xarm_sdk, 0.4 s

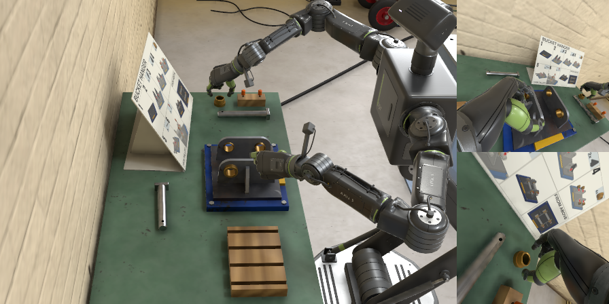R 579 -354 898, 1 -34 -94, 100 2 0, 32, tips 15 15 124, 15 79 125, 6 43 74, -10 40 66, -22 39 60. L 460 156 1018, 1 -84 -54, -100 -1 0, 37, tips 15 -12 124, 15 -83 125, 6 -44 74, -10 -40 66, -22 -39 60. Base. Camera 646 1501 2072, -4 -79 -61, -100 3 3
right.set_servo_cartesian([578.8, -354.3, 897.7, 179.7, 20.1, 91.1])
right.set_gripper_position(279)
right.move_thumb(15.3, 14.6, 124.1)
right.move_index(15.0, 78.9, 125.4)
right.move_middle(6.5, 43.4, 74.2)
right.move_ring(-9.9, 40.0, 66.1)
right.move_little(-21.6, 39.5, 59.6)
left.set_servo_cartesian([460.5, 156.0, 1018.3, 179.5, -57.5, -88.9])
left.set_gripper_position(323)
left.move_thumb(15.3, -11.6, 124.2)
left.move_index(15.4, -82.5, 125.4)
left.move_middle(6.2, -43.7, 74.0)
left.move_ring(-9.7, -39.9, 66.1)
left.move_little(-21.7, -38.8, 59.7)
base.move(0.0, 0.0, 0.0)

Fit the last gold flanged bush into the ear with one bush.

right.set_servo_cartesian([578.1, -354.6, 875.7, 179.7, 20.0, 91.1])
right.set_gripper_position(280)
right.move_thumb(15.4, 14.3, 124.1)
right.move_index(15.0, 79.0, 125.5)
right.move_middle(6.5, 43.7, 73.4)
right.move_ring(-10.0, 40.0, 65.7)
right.move_little(-21.7, 39.6, 59.0)
left.set_servo_cartesian([460.7, 155.9, 1018.0, 179.5, -57.5, -88.9])
left.move_thumb(15.5, -11.3, 124.2)
left.move_index(15.4, -82.7, 125.4)
left.move_middle(6.3, -43.7, 74.3)
left.move_ring(-9.7, -40.4, 65.7)
left.move_little(-21.5, -38.7, 59.7)
